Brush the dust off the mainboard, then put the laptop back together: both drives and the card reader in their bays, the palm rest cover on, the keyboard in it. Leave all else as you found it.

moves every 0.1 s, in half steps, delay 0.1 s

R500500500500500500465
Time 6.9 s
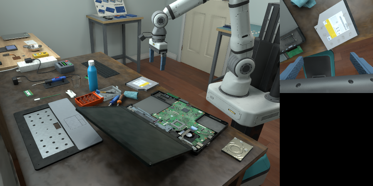C529 R524607511500600500460500592110e608509517

R496500498
R491500493
R479502488500502500500
R468502482
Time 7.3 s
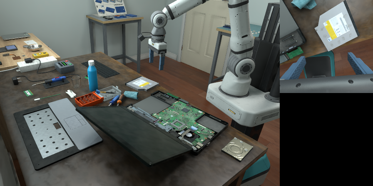C529 R521607510500600500460500592090e606510516

R456502477500504500500
R451504473500506500500
R445504470
R443504468500504500500
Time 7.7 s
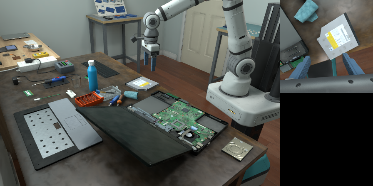C529 R511608504500600500463500593075e596514514

R449504470500504500500
R455504473500504502500
R466500480
R477500486
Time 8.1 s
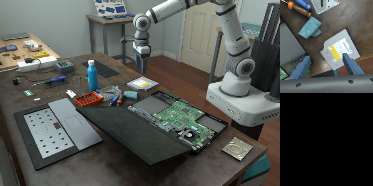C529 R501608498500600500466500594075e588518511

R487500491500502500500
hold
hold
hold
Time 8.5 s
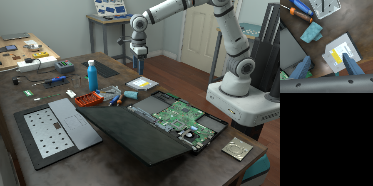C529 R499608497500600501467500594075e586519511

hold
R494502497498500500475
R488504495
R477506489500502500500
R469508485
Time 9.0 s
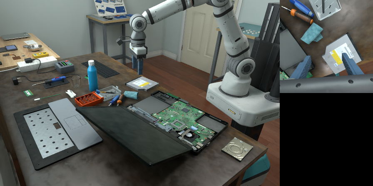C529 R497609496500600500467500594063e583521510

R458512481500504500500
R450516479500506500500
R444516478
R446514478500504500500
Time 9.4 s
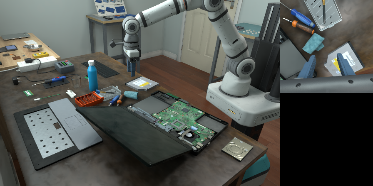C529 R488612492501600500470500595050e574528507

R454510481500504500500
R464508482500504502500
R473506487
R483506492
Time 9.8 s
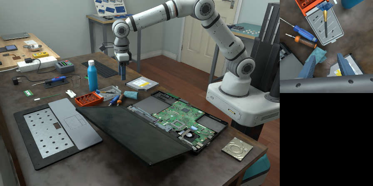C529 R478614488500600500472500596050e567535505

R490502497500502500500
hold
hold
R502500500
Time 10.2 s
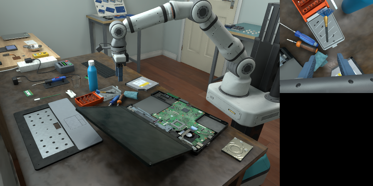C529 R477614487500600500473500596050e566536505

R500500500500500500468
R498502498500500502500
R496504498497500506500
R492508497497500512500
R488510499496500516500
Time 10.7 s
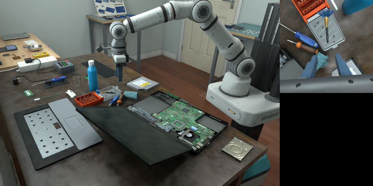C529 R476615487497600499473500596032e567535505

R486514499496500518500
R486514499494502521500
R486514499493502523500
R484514500493500523500
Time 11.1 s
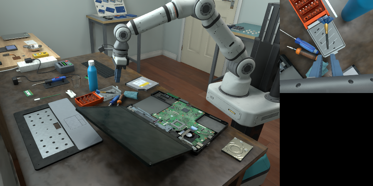C529 R473619486483598495474500597018e570532506

R482514500494500521500
R482516498494502521500
R484514496495502524500
R484514498495500524500
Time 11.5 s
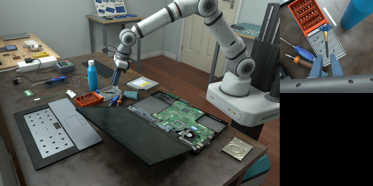C529 R469622486467594491475500597018e573529507

R484514498493500523500
R484516498494502521500
R486512497494502519500
R488510497496500518500
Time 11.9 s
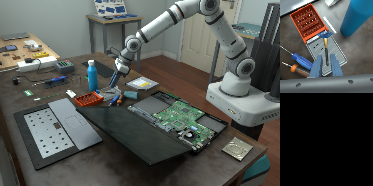C529 R466625485452587488476500597018e574529507

R492506501497500512500
R498504502497500508500
hold
R500500500
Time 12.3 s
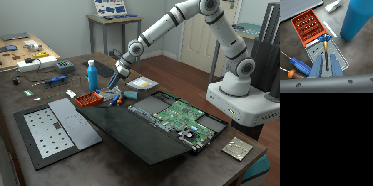C529 R464627485445582486476500597018e574528508

hold
hold
R500500500500500500503
R500502500
R500504500
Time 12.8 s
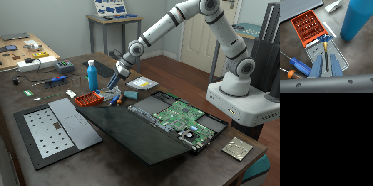C529 R464627485445582486476500597021e574529508

R498508500500500500496
R498510500
R498510500
R498510500
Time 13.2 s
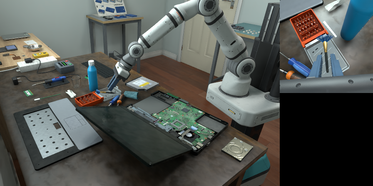C529 R464629485445582486476500597017e573529507

R498512500
R498512500
R498510498
R498510498
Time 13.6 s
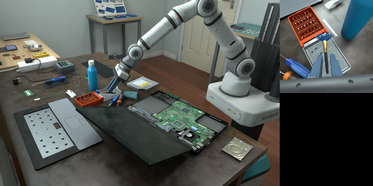C529 R463631485445582486476500597017e571531507

R498512500
R498512500
R498510500
R498506500
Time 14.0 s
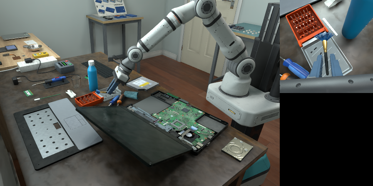C529 R463634485445582486476500597017e570532507

R498504500
hold
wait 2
R502498500500500500483
hold
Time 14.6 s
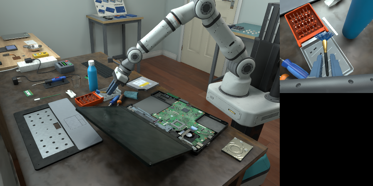C529 R462635485445582486476500597017e569532507

hold
hold
hold
hold
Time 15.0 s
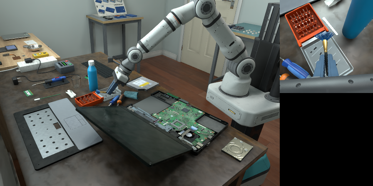C529 R462634485445582486476500597006e570532507

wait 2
R500496500
R500490500
R500478500
R500470500
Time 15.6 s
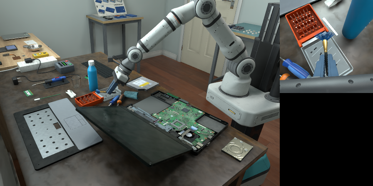C529 R462633485445582486476500597006e571531507

R502464500
R502460500
R506456501502498498500
R510458499502498496500
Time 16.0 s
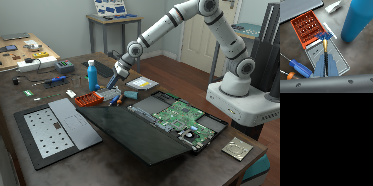C529 R463625485445582486475500597006e574528507

R521462496503496492500
R531468493503494488500
R539472488506492485500
R548474485506490481500
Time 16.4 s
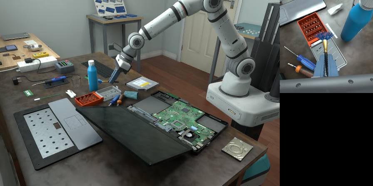C529 R468617484451586486472499596006e579524508

R550476485508490479500
R552476487508488479500
R552476487509488477500
R554476488507488477500
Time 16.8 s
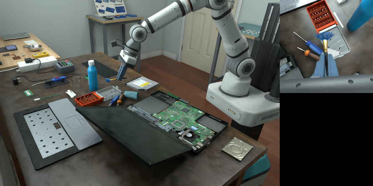C529 R479612481466593488464499593006e584521507

R554480486508490479500
R556480486508490479500
R560480484510488479500
R562482485510488479500
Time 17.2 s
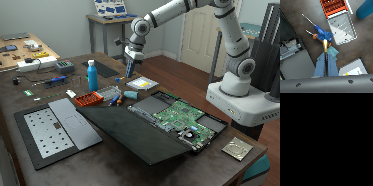C529 R491607478482598492456499590006e587519505

R564484483510488481500
R566484481512488481500
R568486481512488479500
R569486479512488479500
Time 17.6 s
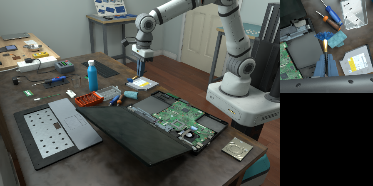C529 R505604474496600500448498585006e592517503

R566486481512488481500
R566486481510490481500
R560488484510490483500
R551488489508492485500
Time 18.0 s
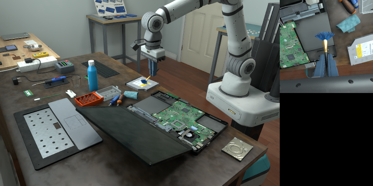C529 R520601470510599508441499581006e596516501

R537492492505494488500
R525496495505496492500
R512500497
hold
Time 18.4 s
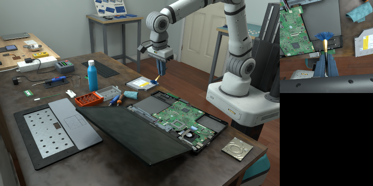C529 R527599468516598513437500578006e598515500

hold
hold
R505500494
R511500487500498498500
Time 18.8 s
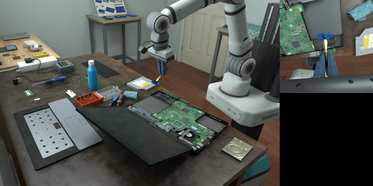C529 R527599468517598513438500578006e598515499

R519500474502498496500
R526502463504498496500
R537504454505496494500
R544504448505494492500
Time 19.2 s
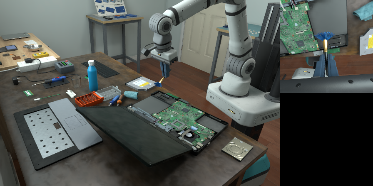C529 R532600462519597516436500577006e599516496

R542502444507496493500
R542502442507496493500
R542502442505496492500
R540502446505496492500
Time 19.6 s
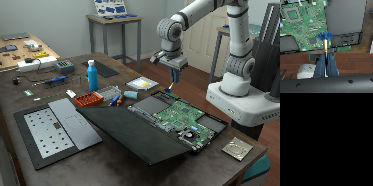C529 R541600450523595521433499574006e599517490

R535502453505496492500
R530502461505496494500
R521502472502498496500
R514500481
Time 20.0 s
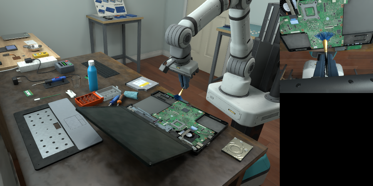C529 R549601440527593526431500573006e599519484

R505500492500500498500
hold
R500500500
hold
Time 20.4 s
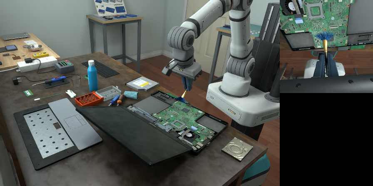C529 R550601438528593526431500572006e599520484

hold
hold
R496504500
R490510501
R481516504
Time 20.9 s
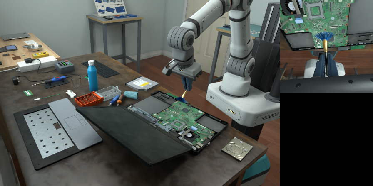C529 R549602438528593526431500572006e598520483

R475520505500498500500
R469524507502498500500
R465530506
R461532508502500498500
